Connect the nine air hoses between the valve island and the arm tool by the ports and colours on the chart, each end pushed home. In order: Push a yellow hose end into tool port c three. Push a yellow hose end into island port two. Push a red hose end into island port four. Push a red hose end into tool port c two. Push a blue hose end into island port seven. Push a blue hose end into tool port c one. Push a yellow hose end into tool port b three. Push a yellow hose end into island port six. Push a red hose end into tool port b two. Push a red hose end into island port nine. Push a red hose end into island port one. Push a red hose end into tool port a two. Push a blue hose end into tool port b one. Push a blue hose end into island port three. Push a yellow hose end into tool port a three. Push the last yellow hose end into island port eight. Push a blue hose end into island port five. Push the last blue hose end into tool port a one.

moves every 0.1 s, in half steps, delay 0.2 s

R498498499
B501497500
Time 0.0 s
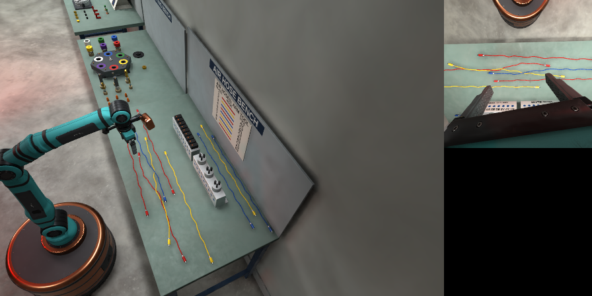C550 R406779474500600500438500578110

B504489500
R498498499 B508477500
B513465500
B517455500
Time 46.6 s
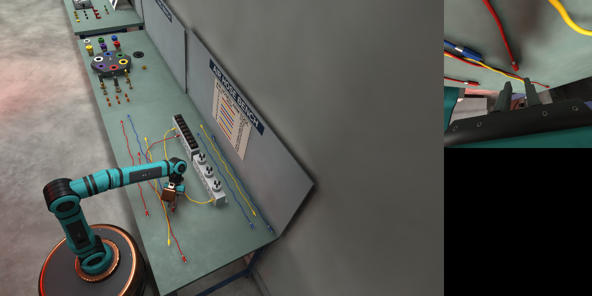C550 R461851427493575434599500489026

R499528502
R500540504
R499542502
R499536502
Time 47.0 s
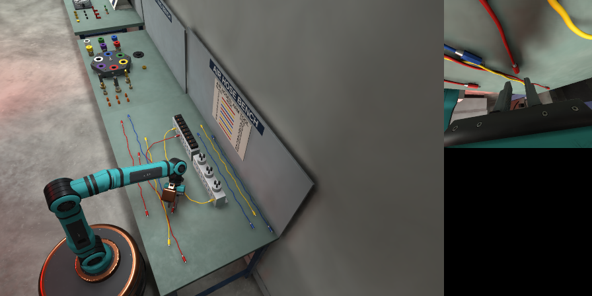C550 R462854428493575434599500489026

R500530500
R498522499
R498516499
R498508499
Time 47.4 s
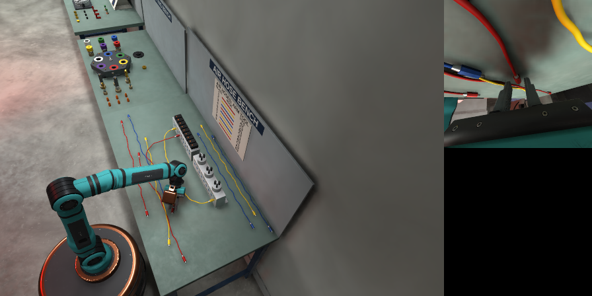C550 R462860428493575434599500489026

hold
hold
R498498499500500500474
hold
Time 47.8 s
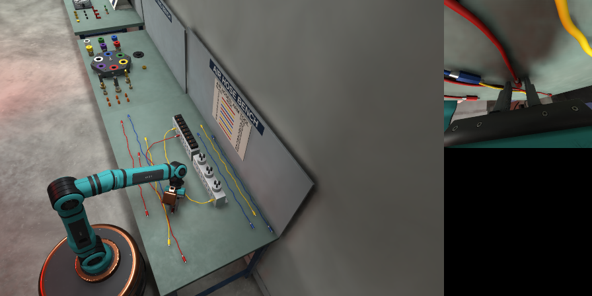C550 R462861428493575434599500489026

hold
hold
R500494500
R502480501
R503462502
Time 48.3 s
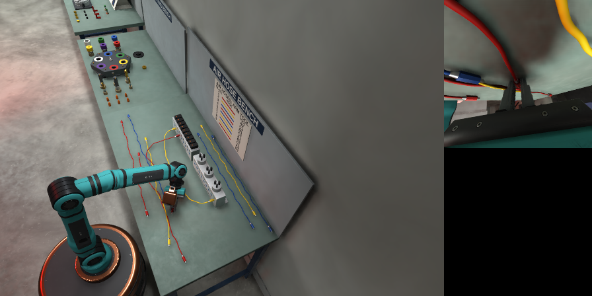C550 R462861428493575434599500489012

R507448504500490500500
R511442504500478500500
R516446505500464500500
R518454506498454499500
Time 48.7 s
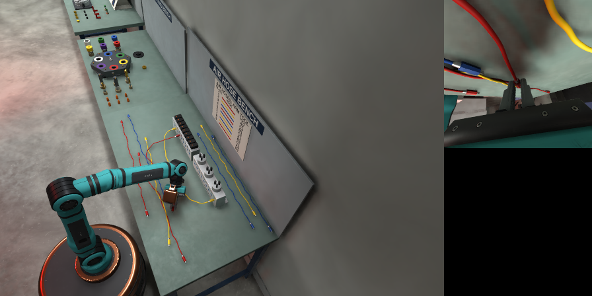C550 R463855429495575434600500493012

R518460506498450499500
R519464507499448497500
R521468507501448498500
R524470507501448498500
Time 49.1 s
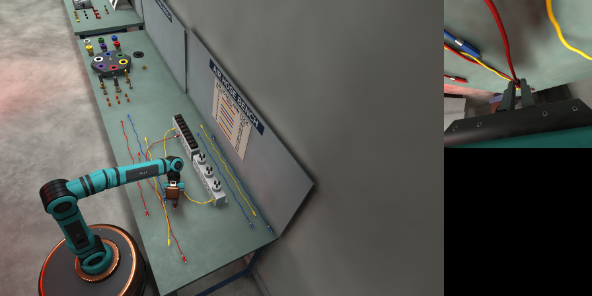C550 R466848430514574434598500521012

R527474509501448498500
R529476510501446498500
R529478510501446498500
R529482510501446498500
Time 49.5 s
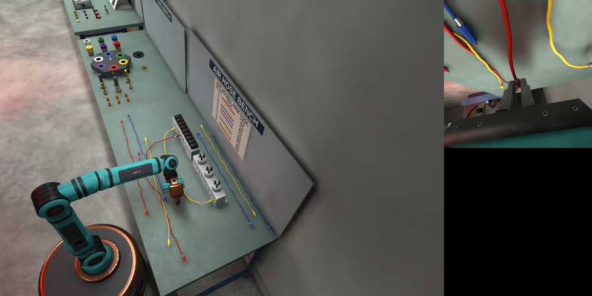C550 R470844431529574440590500544012

R531484511501448498500
R532486512500448500500
R534488513500448500500
R534490513501448498500
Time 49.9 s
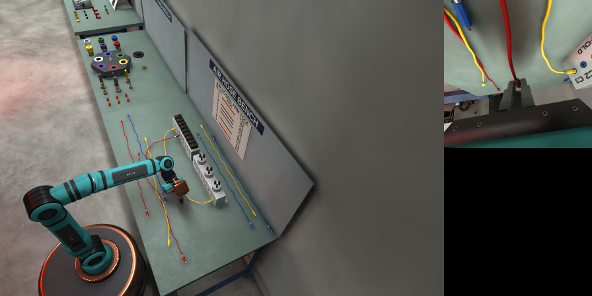C550 R475842433545575451574500567012

R534492513501448498500
R534496513501448498500
R534498513501446498500
R535498511501446498500
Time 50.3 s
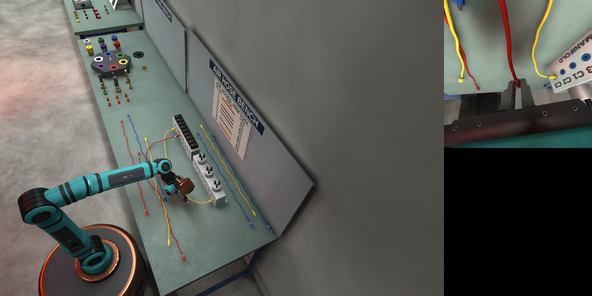C550 R480841435556575465553501585012

R533500510501446498500
R532502512501448498500
R534504513501448498500
R534504513503448499500
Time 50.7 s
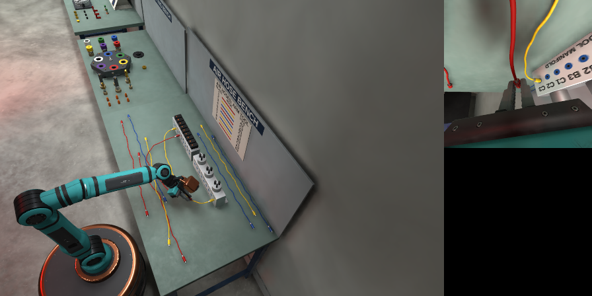C550 R486841437564575482526501596012

R534506513503448499500
R532506512503448499500
R532508512501448498500
R531508511501448498500
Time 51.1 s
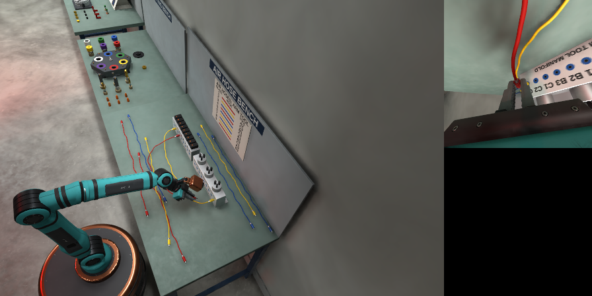C550 R491843439566575501499500600012

R531512511501448498500
R532512512501450498500
R534514513501454498500
R538516515501462498500
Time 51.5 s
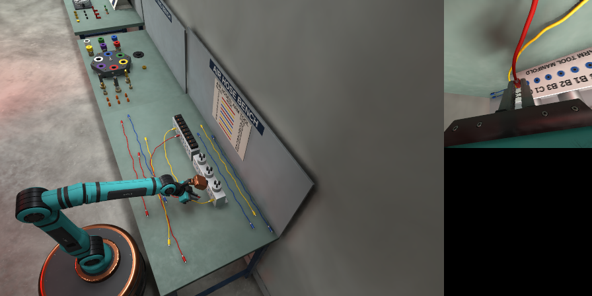C550 R496845441564575519471500596012

R538518517500474500500
R537522519
R532520516
R525516512
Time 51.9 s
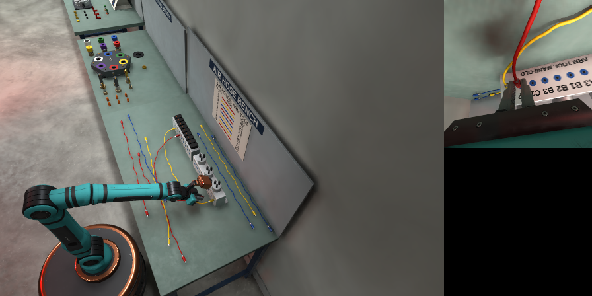C550 R502848444560574530456500590012

R516510509
R509504505501500498500
R503502502
hold
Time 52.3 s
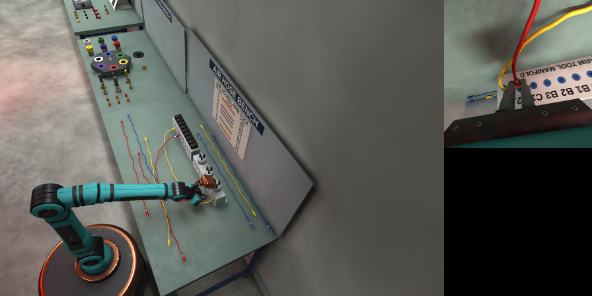C550 R506851445560574530455500589012

hold
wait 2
R499498502
R502498504
R509496505
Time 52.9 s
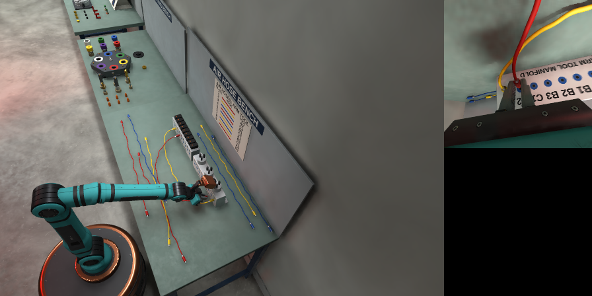C550 R506851445560574530455500589012

R510496506
R513496505
R511496504
R511496504
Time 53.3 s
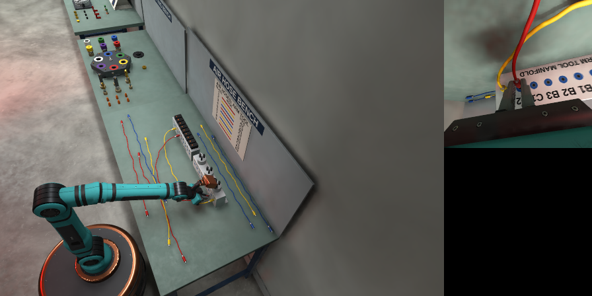C550 R508851446560574530455500589012

R510496506
R512496507
R512496507
R514496508
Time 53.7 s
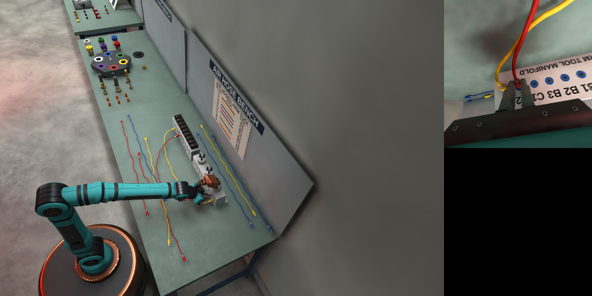C550 R510851447560574530455500589012

R514496508
R514496508
R515498506
R513498505
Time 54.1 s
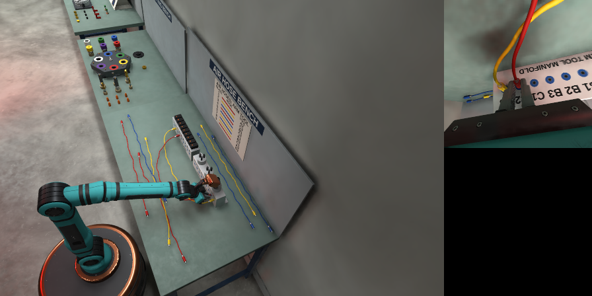C550 R511850448559575530455500589012

R515498506
R498498499501500498500
hold
hold
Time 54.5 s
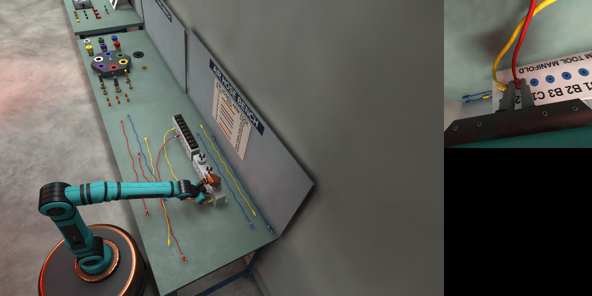C550 R512850448558576530455500589012

hold
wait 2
R498498499501500498500
R496498500
hold
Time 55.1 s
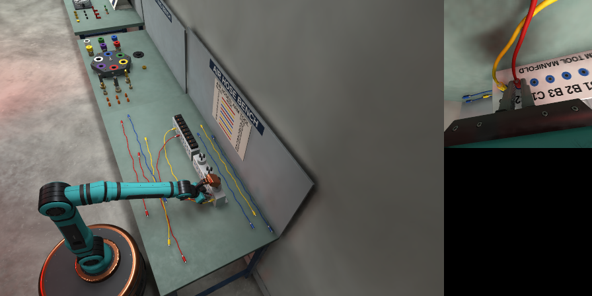C550 R512850448559575530455500589012

hold
hold
R497496498500500500514
R497496498500500500509
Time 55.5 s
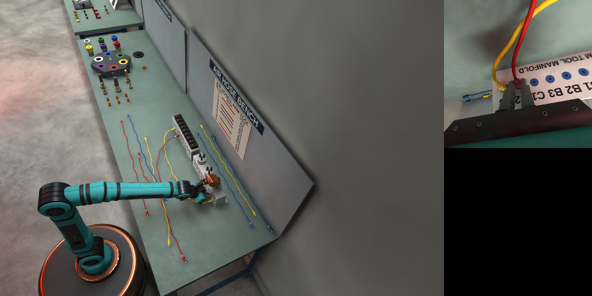C550 R512850448560574531455500589012

hold
R497498501
R496496500
R485484503
R467470509
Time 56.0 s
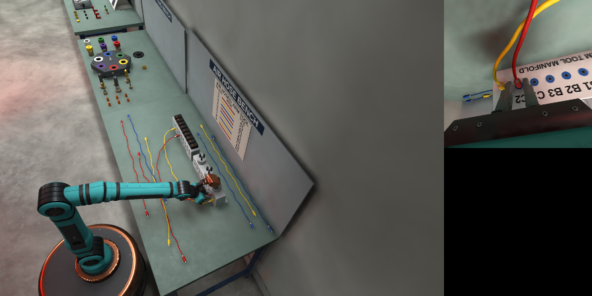C550 R511850448560574531455499589021

R441456526500498500500
R416450546500494500500
R397452570500486500500
R387460588500478500504
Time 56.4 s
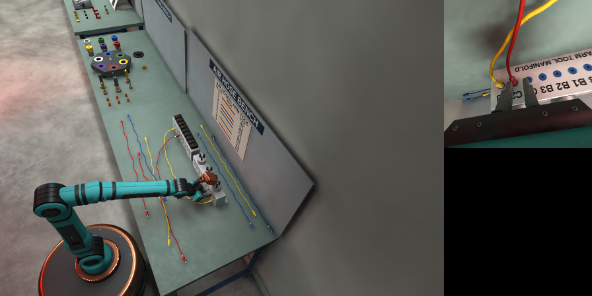C550 R504845451559574531454499589021

R384470602500472500500
R384478609500466500497
R384482613500462500500
R385484616502460501500
